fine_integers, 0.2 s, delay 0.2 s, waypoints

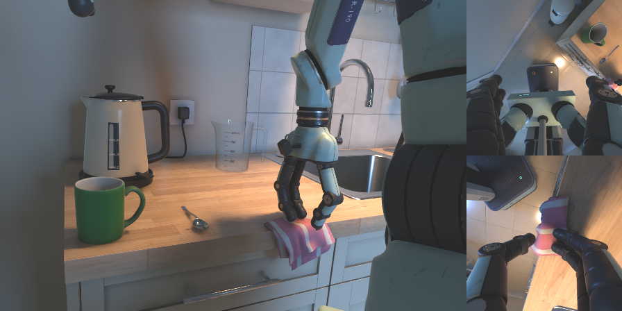R 245 -504 25, -5 3 -100, 83 -55 -6, 31, tips 0 -28 177, 15 25 178, -15 25 178. L 448 -41 356, 0 0 -100, 0 -100 0, 152, tips 0 92 177, 15 -91 178, -15 -91 178. Camera 160 179 290, 33 -92 -23, -93 -35 6
24457,-50404,2525,-27209,-14667,452,3076,0,-2805,17670,1517,2525,17767,-1517,2518,17769,44789,-4083,35617,31404,1,17,15230,0,9205,17655,1517,-9064,17799,-1517,-9064,17799

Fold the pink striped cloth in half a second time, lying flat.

25166,-51092,2617,-26637,-14358,946,3278,0,-2792,17694,1517,2661,17825,-1517,2706,17847,44818,-4192,35582,31416,-3,-1,15230,0,9206,17655,1517,-9064,17799,-1517,-9064,17799
